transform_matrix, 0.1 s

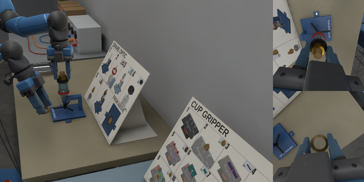R 538 -204 134, 42 1 -91, 3 -100 0, 45. L 533 -9 176, 0 0 -100, -98 -21 0, 42. Base. Camera 1040 -1197 702, -15 89 -42, 98 17 2
right matrix: 0.907 0.026 0.420 0.538 0.022 -1.000 0.015 -0.204 0.421 -0.004 -0.907 0.134; gripper: 0.045
left matrix: 0.211 -0.977 0.002 0.533 -0.977 -0.211 0.002 -0.009 -0.002 -0.002 -1.000 0.176; gripper: 0.042
base: 0.000 0.000 0.000

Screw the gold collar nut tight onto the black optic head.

right matrix: 0.907 0.026 0.421 0.538 0.022 -1.000 0.015 -0.204 0.421 -0.004 -0.907 0.134; gripper: 0.035
left matrix: 0.632 -0.775 0.000 0.532 -0.775 -0.632 0.003 -0.010 -0.002 -0.002 -1.000 0.176
